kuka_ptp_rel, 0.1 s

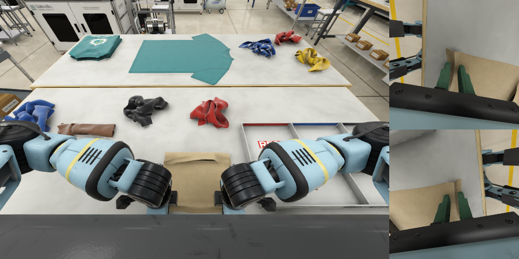R joints 91 31 -104 135 61 -85 18, 263 -97 833, 0 1 -100, -100 2 0, 17. L joints 91 29 -104 134 61 -86 17, 265 91 833, 0 0 -100, 100 -2 0, 17. Torso joints 452. Base. Head 0 52. Camera 160 0 1360, 62 0 -79, 0 -100 0

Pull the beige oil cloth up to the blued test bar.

R: PTP_REL {A1 0.06, A2 0.03, A3 0.08, A4 -0.20, A5 0.15, A6 0.07, A7 -0.26}
R: GRIP(14.9)
L: PTP_REL {A1 0.04, A2 -0.08, A3 0.06, A4 -0.19, A5 0.24, A6 -0.15, A7 0.10}
L: GRIP(14.2)
